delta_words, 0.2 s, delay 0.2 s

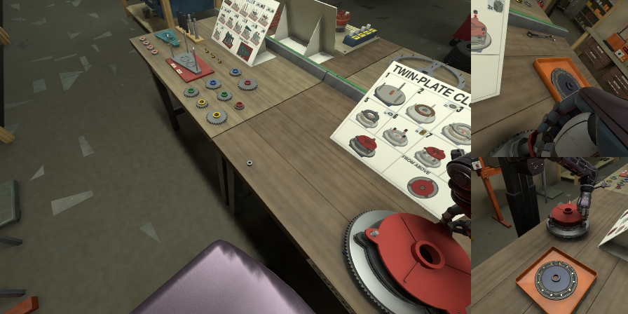R 503 453 128, -1 100 0, 86 1 -52, 9, tips 13 29 104, 20 48 105, 4 52 104, -9 36 47, -18 35 43. Base. Head 50 55. Camera 1430, 0 82 57, 100 0 0

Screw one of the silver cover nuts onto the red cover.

R right 1 down 1 cw 11 close 9t499511496i499497499m500493497r500500500l501499500 B500500500
